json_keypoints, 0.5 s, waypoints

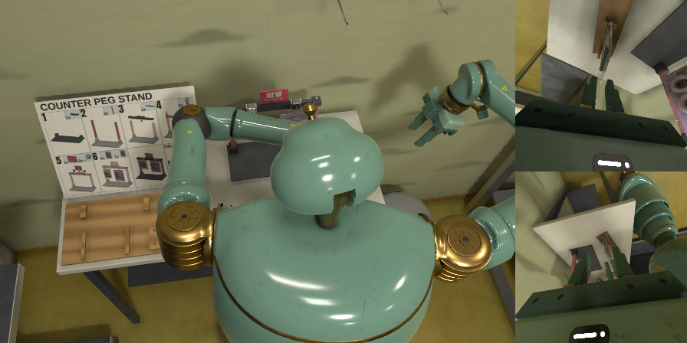R 435 -270 254, -7 37 -93, -98 -19 0, 40. L 393 -84 149, 22 -37 -90, 86 51 0, 16. Base. Camera -277 90 1232, 51 3 -86, 6 -100 0
{"right": {"points": [443.8, -314.4, 365.4, 464.6, -264.5, 254.1, 405.3, -276.2, 254.2]}, "left": {"points": [366.9, -39.6, 257.3, 408.5, -74.6, 148.8, 377.4, -92.9, 148.7]}, "base": [0.0, 0.0, 0.000]}

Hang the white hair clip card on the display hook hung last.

{"right": {"points": [443.7, -314.4, 365.4, 464.5, -264.5, 254.1, 405.3, -276.2, 254.1]}, "left": {"points": [367.7, -40.4, 254.8, 408.2, -76.2, 146.4, 379.6, -92.9, 146.3]}, "base": [-0.1, 0.1, 0.000]}
